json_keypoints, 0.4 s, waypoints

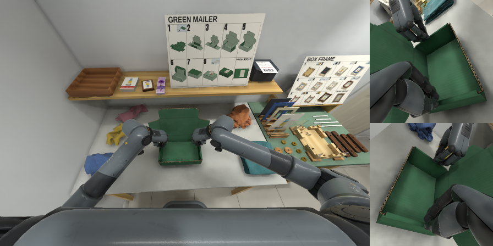R 448 -82 92, 6 -13 -99, 29 95 -11, 0, tips 17 43 123, 24 53 124, 6 51 124, -13 48 121. L 439 134 90, 4 14 -99, -37 92 11, 0, tips 16 -42 123, 24 -51 125, 6 -50 124, -13 -48 121. Base. Head 0 53. Camera 127 0 713, 60 0 -80, 0 -100 0
{"right": {"points": [441.5, -66.3, 210.4, 445.6, -91.3, 92.7, 451.3, -72.2, 90.5], "thumb": [16.6, 43.5, 123.1], "index": [24.0, 53.1, 124.1], "middle": [5.6, 51.2, 124.2], "ring": [-12.6, 48.0, 121.3]}, "left": {"points": [433.9, 117.4, 208.4, 435.5, 143.1, 90.8, 442.9, 124.6, 88.6], "thumb": [16.2, -41.8, 122.9], "index": [23.9, -51.5, 124.8], "middle": [5.6, -49.9, 123.6], "ring": [-12.6, -47.6, 120.8]}, "base": [0.0, 0.0, 0.000], "head": [0.000, 0.926]}

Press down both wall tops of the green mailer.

{"right": {"points": [438.5, -68.5, 204.5, 442.9, -85.1, 85.3, 448.3, -65.9, 84.5], "thumb": [17.5, 52.5, 120.1], "index": [24.1, 47.6, 122.3], "middle": [5.6, 49.3, 123.2], "ring": [-12.6, 51.1, 121.3]}, "left": {"points": [430.6, 121.4, 203.6, 433.3, 137.3, 84.3, 440.2, 118.5, 83.6], "thumb": [18.1, -49.9, 120.9], "index": [23.8, -46.3, 122.6], "middle": [5.6, -48.8, 123.6], "ring": [-12.6, -51.6, 120.8]}}
